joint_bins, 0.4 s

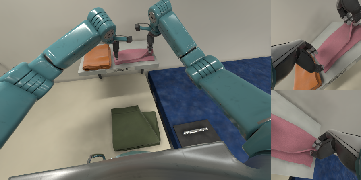R joints 73 11 -38 65 24 -96 39, 639 -172 370, -8 2 -100, 97 -24 -8, 15, tips 15 32 125, 21 61 126, 4 62 125. L joints 79 11 -64 81 34 -86 56, 602 24 387, 14 -1 -99, -99 5 -14, 46, tips 16 -16 124, 21 -77 125, 4 -77 125. Torso joints 432. Base. Head -8 52. Camera 107 -10 682, 61 -9 -79, -14 -99 0

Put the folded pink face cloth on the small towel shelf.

126 129 127 131 126 130 129 38 128 128 128 128 128 128 128 128 128 128 128 128 128 128 128 128 122 128 128 128 128 128 128 128 128 128 128 128 128 128 128 128
